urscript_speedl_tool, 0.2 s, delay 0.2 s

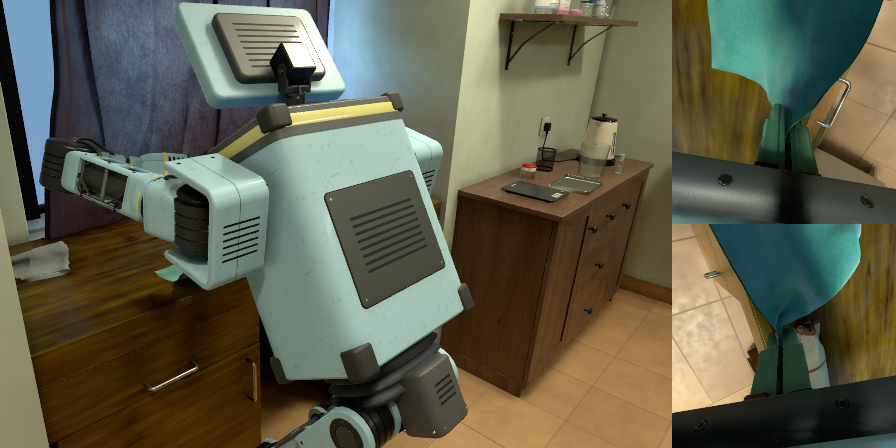R -188 541 1298, -31 90 29, -66 -43 62, 2. L -322 546 1168, -38 90 22, 66 43 -62, 2. Base. Camera 1399, 1 36 93, 100 -4 0

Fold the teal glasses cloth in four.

speedl(in_tool([0.000, -0.004, -0.002, 0.00, 0.00, 0.00]), a=5) # right
rq_move(255) # right
speedl(in_tool([0.001, 0.004, -0.003, 0.00, 0.00, 0.00]), a=5) # left
rq_move(255) # left
set_base([0.000, 0.000, 0.00])
